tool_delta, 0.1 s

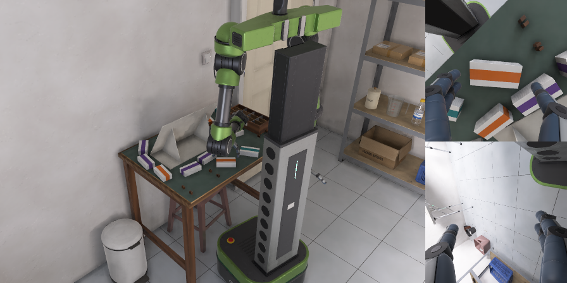R 579 1472 1771, 50 75 -42, -57 66 50, 126, tips 0 -75 146, 12 74 147, -12 74 147. L 69 1287 1813, 0 100 -3, -100 0 0, 120, tips 0 69 145, 12 -68 147, -12 -68 147. Base. Camera 2168, 0 55 83, 100 0 0

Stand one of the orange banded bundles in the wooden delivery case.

R500484481500500500500t500500500i500500500m500500500 L501500475500500500499t500500500i500499500m500499500 B500500500
